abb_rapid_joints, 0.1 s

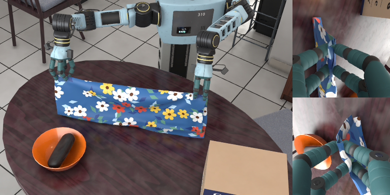R joints 77 86 -44 78 -102 98 29, 452 -617 944, 40 -13 -91, -67 63 -39, 0, tips 18 -9 130, 19 7 131, -19 22 129, -19 6 127. L joints 123 -13 -121 41 -57 66 33, 629 -89 948, 48 -15 -87, 84 -23 50, 0, tips 18 -4 128, 19 -20 129, -19 -22 129, -19 -7 126. Torso joints 488. Camera 1665 -465 1981, -71 11 -69, 14 99 2
T_ROB_R: MoveAbsJ [77.4,85.8,-43.9,77.5,-102.1,97.5,28.6], vmax, fine, tool0;
T_ROB_R: g_MoveTo 0.0;
T_ROB_R: Set_thumb [18.3,-9.1,130.4];
T_ROB_R: Set_index [18.6,6.8,131.2];
T_ROB_R: Set_middle [-18.6,21.7,129.4];
T_ROB_R: Set_ring [-18.6,6.5,127.5];
T_ROB_L: MoveAbsJ [122.7,-12.9,-120.8,41.2,-56.6,66.3,33.5], vmax, fine, tool0;
T_ROB_L: g_MoveTo 0.2;
T_ROB_L: Set_thumb [18.3,-3.9,128.2];
T_ROB_L: Set_index [18.6,-20.3,128.9];
T_ROB_L: Set_middle [-18.6,-21.8,129.4];
T_ROB_L: Set_ring [-18.6,-7.1,126.1];
Set_torso [487.9];

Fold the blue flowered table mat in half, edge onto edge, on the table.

T_ROB_R: MoveAbsJ [78.4,84.0,-43.6,75.5,-103.7,99.1,27.7], vmax, fine, tool0;
T_ROB_R: Set_thumb [18.9,21.9,109.4];
T_ROB_R: Set_index [18.6,-36.2,93.1];
T_ROB_R: Set_middle [-18.6,-17.7,105.5];
T_ROB_R: Set_ring [-18.6,39.2,93.7];
T_ROB_L: MoveAbsJ [122.3,-13.3,-120.8,40.3,-56.6,66.4,33.1], vmax, fine, tool0;
T_ROB_L: g_MoveTo 0.0;
T_ROB_L: Set_thumb [18.2,-28.9,108.2];
T_ROB_L: Set_index [18.6,19.8,103.7];
T_ROB_L: Set_middle [-18.6,18.8,105.3];
T_ROB_L: Set_ring [-18.6,-37.9,95.9];
